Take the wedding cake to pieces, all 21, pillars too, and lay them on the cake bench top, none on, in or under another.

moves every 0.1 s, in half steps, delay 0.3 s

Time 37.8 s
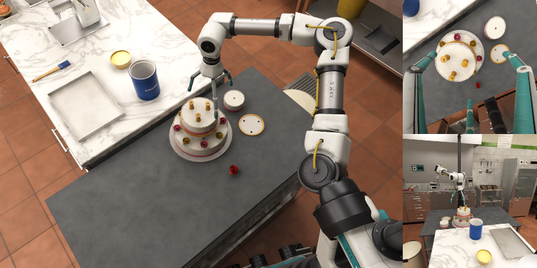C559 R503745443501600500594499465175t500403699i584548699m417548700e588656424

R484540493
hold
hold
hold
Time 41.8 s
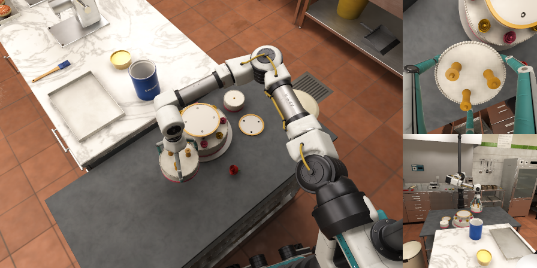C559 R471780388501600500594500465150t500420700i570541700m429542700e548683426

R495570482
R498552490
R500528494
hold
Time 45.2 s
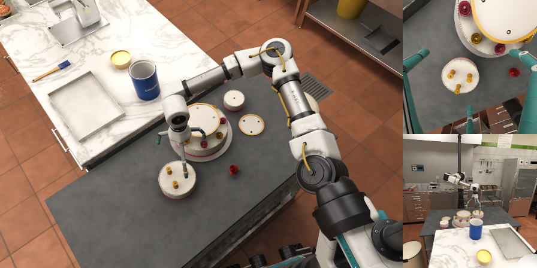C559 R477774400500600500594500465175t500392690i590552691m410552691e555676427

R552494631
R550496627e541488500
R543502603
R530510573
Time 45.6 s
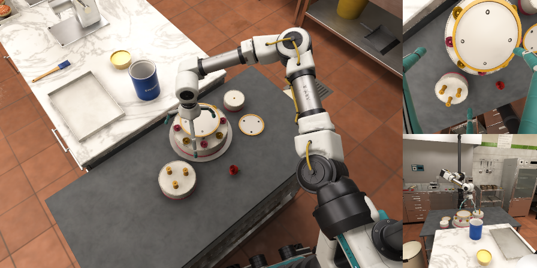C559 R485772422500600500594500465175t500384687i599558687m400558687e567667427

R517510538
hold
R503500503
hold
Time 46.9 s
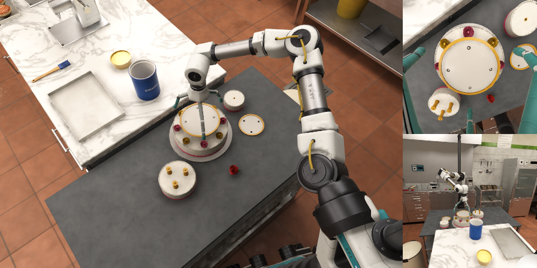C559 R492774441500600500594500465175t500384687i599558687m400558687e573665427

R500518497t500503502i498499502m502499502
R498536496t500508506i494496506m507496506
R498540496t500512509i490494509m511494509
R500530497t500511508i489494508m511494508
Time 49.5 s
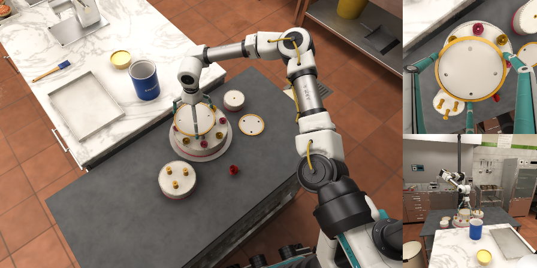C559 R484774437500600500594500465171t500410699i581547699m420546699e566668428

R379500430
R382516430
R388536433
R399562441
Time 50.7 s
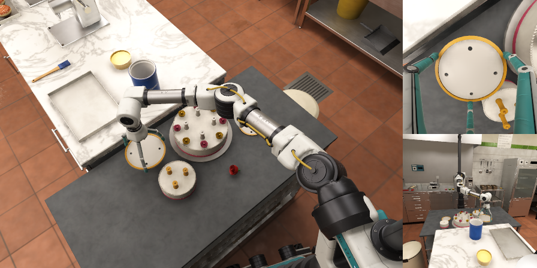C559 R431797409501600499594499465171t500410699i582547699m421547700e519709409

hold
hold
hold
R504496498t500509503i487492504m513493504
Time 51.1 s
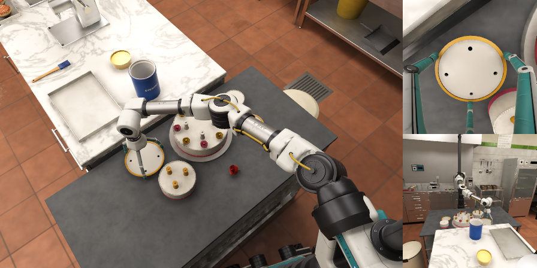C559 R429810408501600500594499465171t500410699i581548699m421547700e515715404

R503492497t500503501i496497501m504498501
R503490497t500499500i501500500m499500500
R501484499t500499500i501501500m499501500
R503474500t500498500i501501500m499501500
R504466498t500497500i502501500m498501500
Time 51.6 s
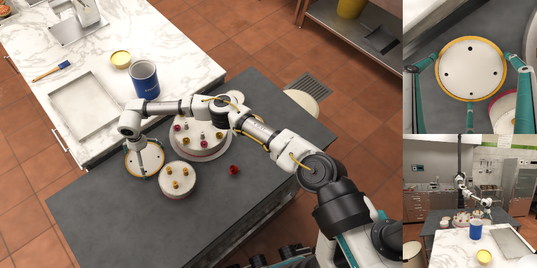C559 R429810408500600500594500465173t500409699i582548699m420547699e515715404

Rt500491498i506503497m493503497
R504484496t500489496i509504495m491504495
Ri506502496m494503496
Ri502501499
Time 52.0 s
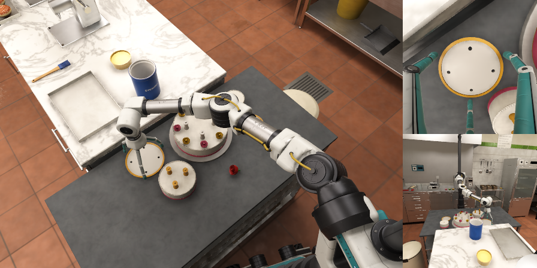C559 R429807408500600500594500465175t500405699i584550699m417549699e515713405

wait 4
R504494498
hold
hold
R504496498
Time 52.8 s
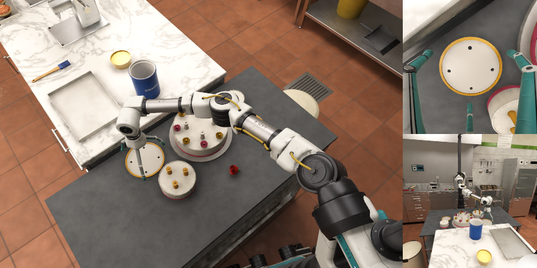C559 R429806408500600500594500465175t500395695i591553695m410552695e516713405

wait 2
R514484491t500506504i494496504m503498503
R522472485500498500500t500512505i489493505m508495505
R532460481t500513503i488493503m510494504
R535456478500498500500t500512501i491495501m510494502
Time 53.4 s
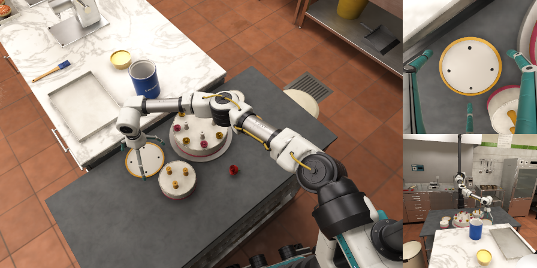C559 R429805408500600500594500465175t500395695i591553695m410552695e516713405

R537454475500496500500t500511500i491495500m509495501
R537454472t500512500i489494500m510494500
R539454473t500511500i490494500m510494500
R539454473500498500500t500511500i490494500m509495500
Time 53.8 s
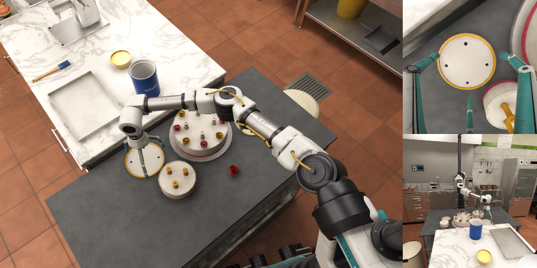C559 R433801405500600500594500466166t500411700i577544699m421546700e520710410

R537454475500496500500t500511500i490494500m510494500
R537454475t500511500i490494500m510494500
R537454475499496499500t500511500i490494500m510494500
R539456473t500511500i490494500m510494500
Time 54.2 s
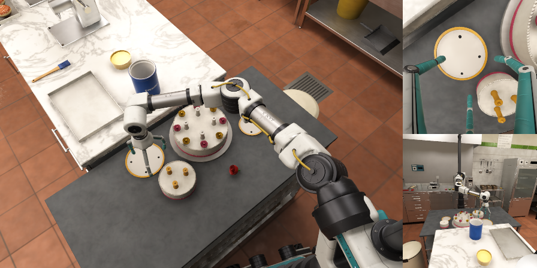C559 R439793401500600501594500467135t500427700i564537700m434538700e525705414

R540458472499496499500t500511500i490494500m510494500
R542462470t500512500i490494500m510494500
R544468468t500512500i489494500m510494500
R547476467500498500500t500512500i489494500m510494500
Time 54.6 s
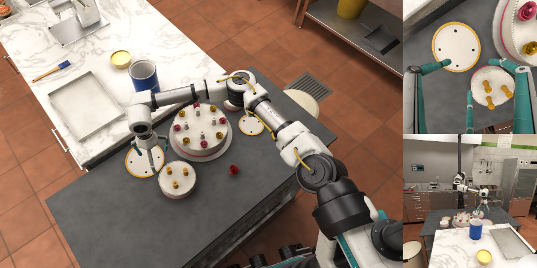C559 R445786397500600500595500469104t500443700i550529699m448530700e530700418

R549486466500496500500t500511500i490494500m510494500
R550494467t500505500i496498500m510495500
R543504469499496499500t500503500i496498500m505498500
R535512475t500502500i498499500
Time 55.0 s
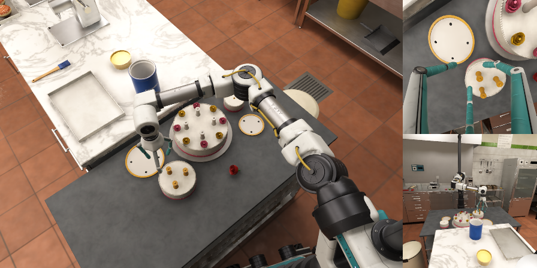C559 R452781392500600500596500471072t500459700i536521700m461522700e534696421

R524512484t500507499i492495499m506496499
Rt500501500i499500500m501499500
Ri501501500
Rm498501500
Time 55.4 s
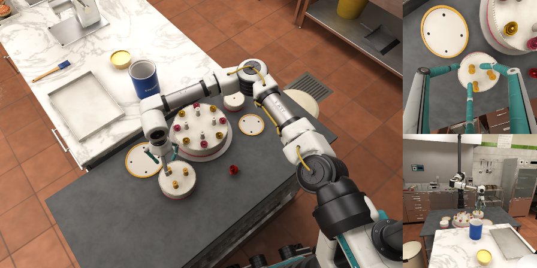C559 R459781387500600500596500473057t500465700i530517700m469518700e538693422

hold
hold
R501516499t500506500i495497500m505497500
R500534497t500512500i491494500m510494500
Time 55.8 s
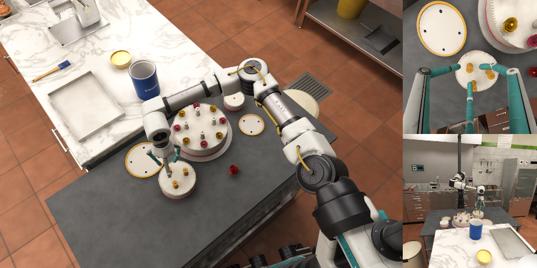C559 R460782387500600500596500473054t500467700i529517699m471517699e538693423

R503542497t500513500i490494500m510494500
R503538497t500513500i490494500m510494500
R504526498t500511500i490494500m510494500
R501518499t500506500i491495500m509495500
Rt500499499i496498500m504498500
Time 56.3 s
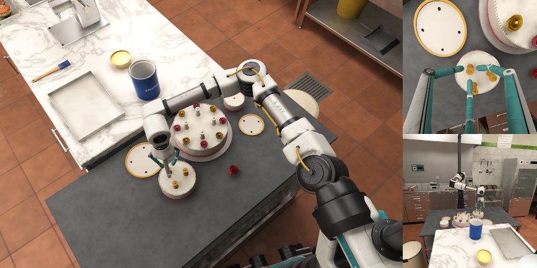C559 R460787386500600500596500473033t500478700i520512699m479512699e537694422

R501502499500500497500t500505498i497498498m503498498
R499498501491500486500t500512496i489494495m511494495
R494494503484500474500t500517494i482490492m518490492
R492490506475500465500t500517493i480489491m520489491
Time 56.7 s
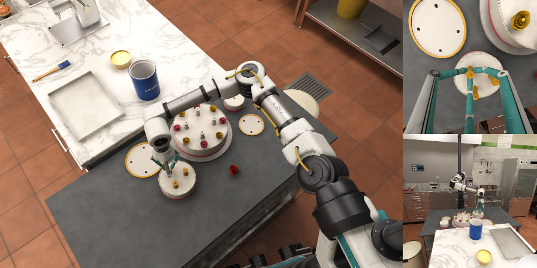C559 R460791387500600500596500473014t500486700i512507700m488507700e537695422

R493482504475500465500t500516494
R500470500488500486500t500515495i480488491m520488491
R505456494507500510500
R514448491519500526500
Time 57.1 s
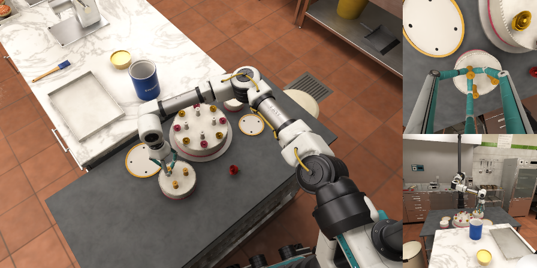C559 R460791387513599492595486473011t500490698i510507699m489507699e532700419

R515440490522500532500
R511434491519500526500
R508434494513500518500
R506452497
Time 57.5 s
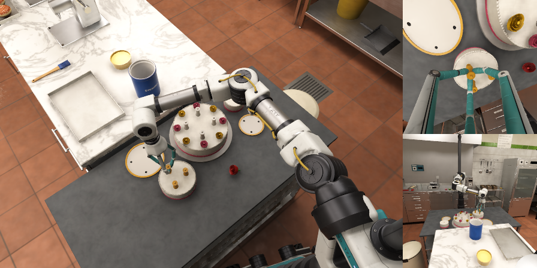C559 R460785387514599491595485473010t500490698i510507699m489507699e533699419

hold
R501490499
Rm521489491
hold
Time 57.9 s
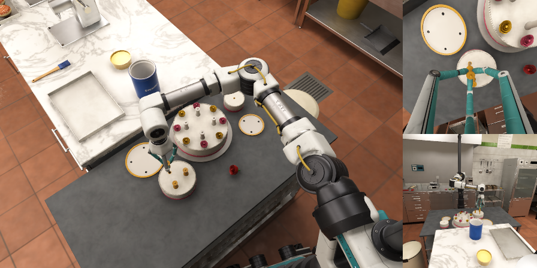C559 R460776386501600500596499473010t500490698i510507699m489506699e538692423

hold
R483492484500494511500t500512496i484489493m517492493
R461486469502490521500t500510497i486490494m515493494
R438488455502484530500t500509498i488491495m514494495
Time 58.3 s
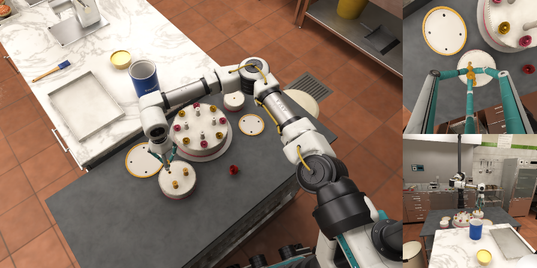C559 R460775387501600500596499473010t500490698i510507699m490507699e538692423

R426494447502482535500i489493495m513494495
R421504444503480538500t500508498i489494496m512495496
R422514443503478541500t500508497m511494496
R423526441503478541500i489494496m510494496
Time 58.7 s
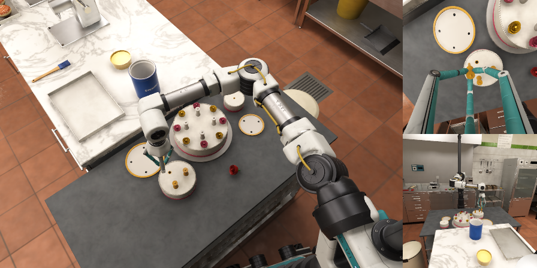C559 R453774383492600501597508477011t500489699i511507699m490507699e537693422

R423536441503478541500t500507497
R423540441503480541500t500507498i490494496
R425544440503478541500i490495496e478528485
R428546443503478541500
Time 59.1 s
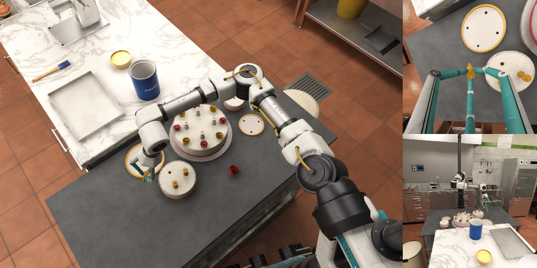C559 R438776374470595500595530490011t500490699i511507699m490508699e534697420

R428546443503478541500i489495496
R428550443503480541500
R432556447503482538500
R455566463501486528500
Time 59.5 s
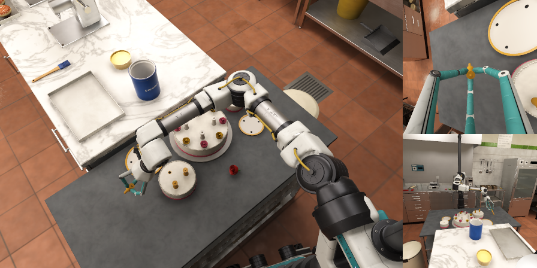C559 R422783364449586496586551502011t500490699i511508699m490508699e529702417

R482574481501492517500
R511574494500496508500
R525568499t500504499i493496498m507497498
R528556502
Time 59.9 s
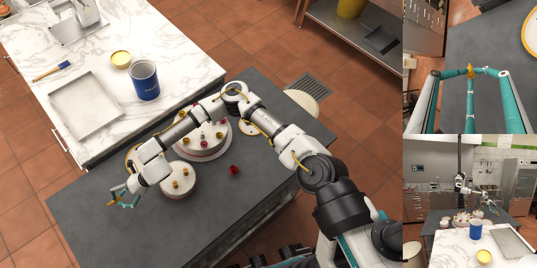C559 R408792355433574491573568511011t500490699i511508699m490507699e525710413

R526548502i491495497
R516532501m508495497
hold
Rt500504499m510494496
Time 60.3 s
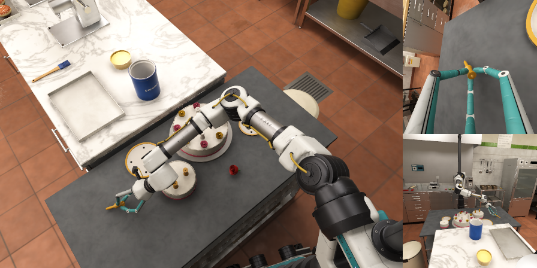C559 R410804355430571489570571512013t500490699i512509700m489509700e526715412

Rt500504499i488494495m512494495
Ri487494495
hold
R503498500t500502500i493497498m506497498
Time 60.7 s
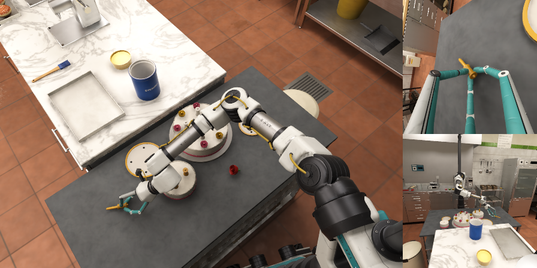C559 R412808355430570489569571512013t500491698i513509701m489508700e526716412

R503494500t500500501i501500500m500500501
R503492500t500499500i501500500m499501500
R503488500t500498500i501501499m499501499
R504476501t500497500i500501499m498501499
R507456501500502497500t500497500i501501500m498501500
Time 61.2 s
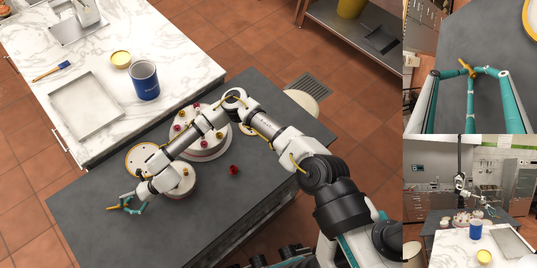C559 R412808355430571489569571512014t500491698i514510701m489509700e526716412

R527438512500506492500t500490501i506503500m493503500
R559430525498512479500t500485501i510505499m489505500
R585428541498518468500t500482501i512506499m486507500
R602432546496520461500
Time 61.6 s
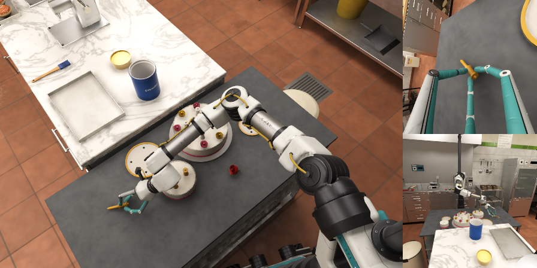C559 R412805355431571490570570512019t500487698i516511701m487510700e527714413

R610436549496522458500m495502500
R613440552497522456500i501500500
R613442552497522456500
R612442553497522456500
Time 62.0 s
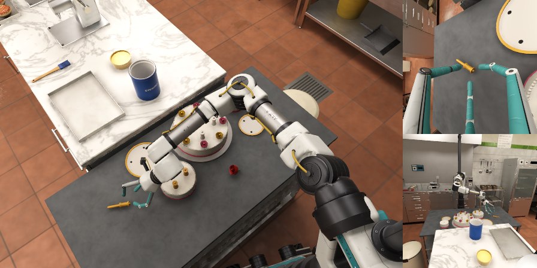C559 R425794362441581494581559505052t500468699i528517700m472517700e532704418

R609444553496522455500
R608444555496524455500
R608458555496524455500
R608476555497524456500e539460512
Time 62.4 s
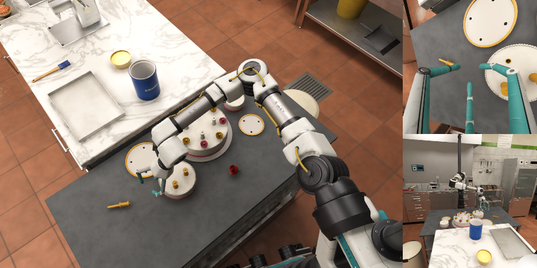C559 R445786371462592499592538493055t500466699i530517700m471517700e540692423

R596500547497520462500e527472506
R573516536498514470500e520484505
R547520523498510482500e507498501
Re504502501
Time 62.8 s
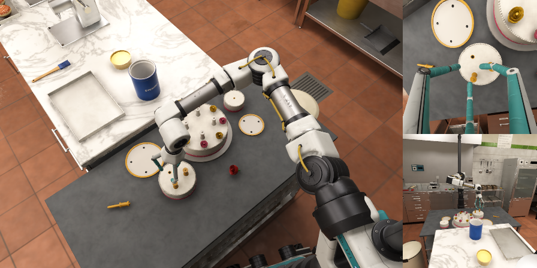C559 R465779381486599501597514479055t500466699i530517700m471517700e547683426

hold
hold
hold
hold
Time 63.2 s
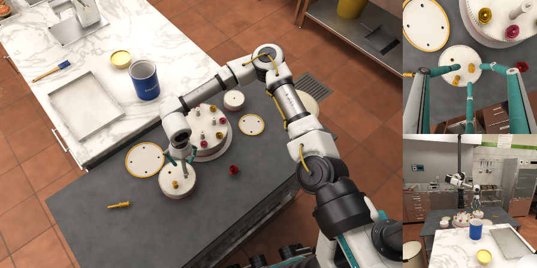C559 R476782385499600500596501472055t500466699i530517700m471517700e549681426

R504520496t500505500i495497500m506497500
R507538493501500499500t500511500i490494500m511494500
R507548493t500512500i489494500m511493500
R505542494t500512500i489494500m511493500
R504530496t500512500i489494500m510494500
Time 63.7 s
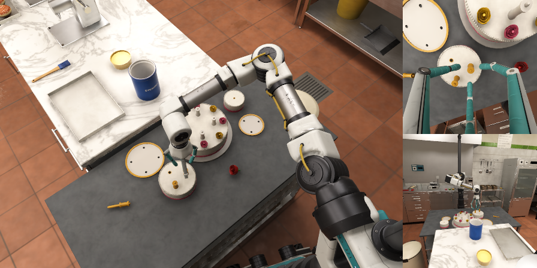C559 R476782385500600500596500471052t500468699i528516700m472516700e549681426

R504518498t500503499i496497498m505497498
R504510498t500508497i489493495m512493495
R504502498497500503500t500511496i486492494m514492494
R506498500492500514500t500509497i489494496m511494496
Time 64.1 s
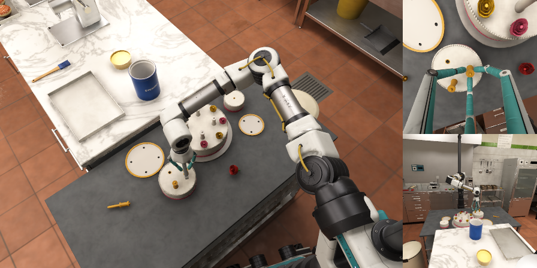C559 R477790385501600501596499471018t500485700i514508700m487507700e547684426

R511494502485500530500t500509497i487492495m513493495
R516488504481500540500t500511497i484491495m514492495
R514482502481500540500t500512496i483490493m517490493
R507470498492500517500t500515495i482489493m519490492
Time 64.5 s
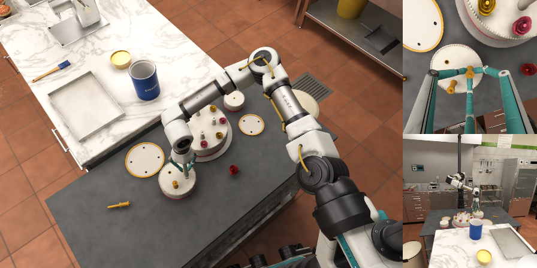C559 R477792385499600499596501471011t500488698i511507698m491505698e548683426

R498460493505500491500
R490450490513500471500t500515494
R488444492516500466500i483488493
R491434495513500471500
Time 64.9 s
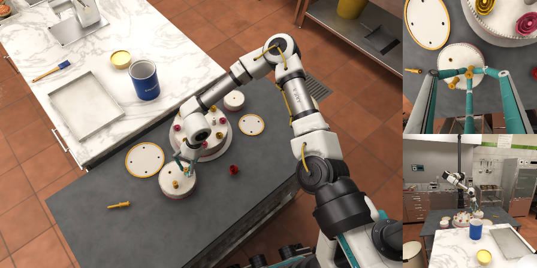C559 R478791385480598491594516471011t500487699i510507698m490504699e559671427

R496432496511500480500
R500448497
Ri482486492
hold
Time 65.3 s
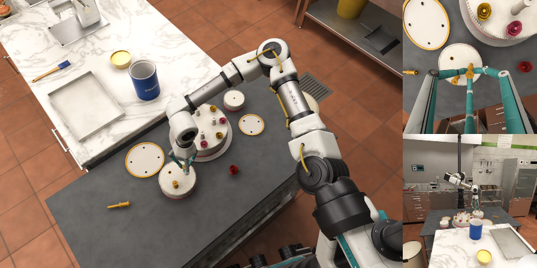C559 R477781384496600498596503472010t500488698i510507698m491505699e552677427

hold
hold
hold
R501498499
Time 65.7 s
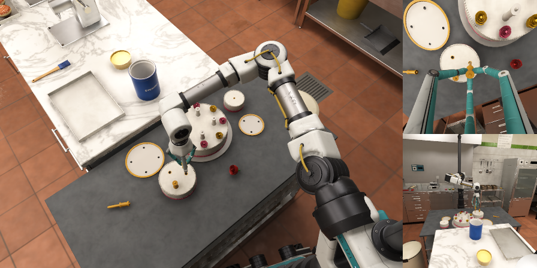C559 R477775385500600500596500472010t500488698i511507698m491505698e550678426

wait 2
R495470490493500499500t500511496i484489493m515491493
R491440480484502496500t500509497i486490494m513493494
R482412464474502495500t500508498i488491495m512494495
R474404446469502495500t500508498i489492496m511494496
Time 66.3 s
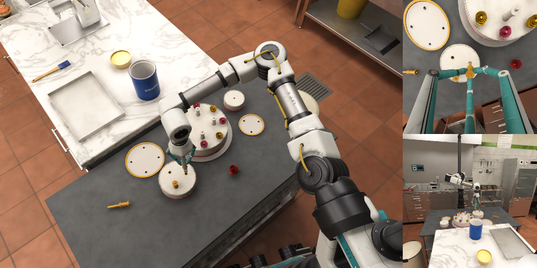C559 R477775385500600500596500472010t500488698i511507699m492505698e550678426

R461420425464502494500t500507498m510495496
R452444405463504493500i489493496m509495496
R447476393463504493500t500507498i490493496
R450502387464504494500i490494496m508495497
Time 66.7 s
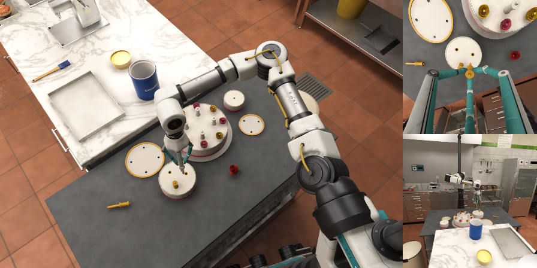C559 R475764379503599489596494471011t500487698i512506699m492505698e550679426

R454532388464502494500
R456554395466504495500
R458580408467504494500t500506498
R462596418467504494500
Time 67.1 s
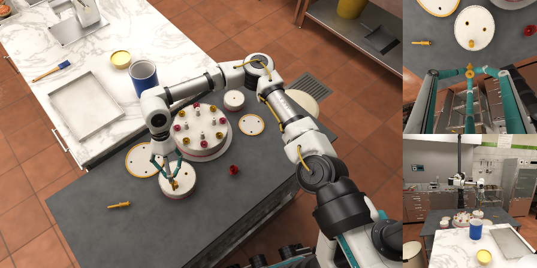C559 R466758361507594468595484472011t500487699i512506699m491505698e540690423

R465606423467504494500
R467608425467504497500m508496497
R467610425467504497500
R468610429470504497500e467586450
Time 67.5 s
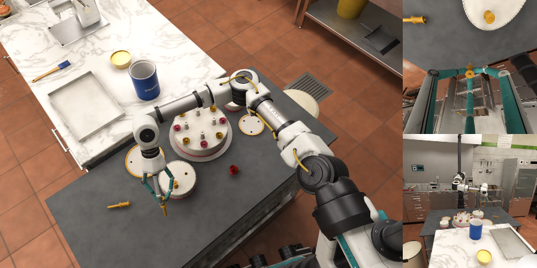C559 R459769343510586450593474474011t500487698i512506699m491505699e531703418

R477606451480502498500e475574454
R487596476489502500500e486560465
R494582503
R498568520
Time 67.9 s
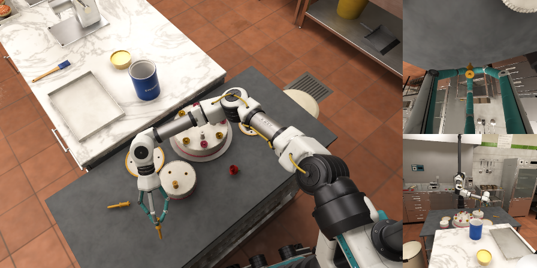C559 R453787329512574434592467478011t500487698i511506699m491505699e525718410

R499556524
R499548518t500505499i492495497m504496499
R502532510t500507498i490495496m504495499
Ri488494495
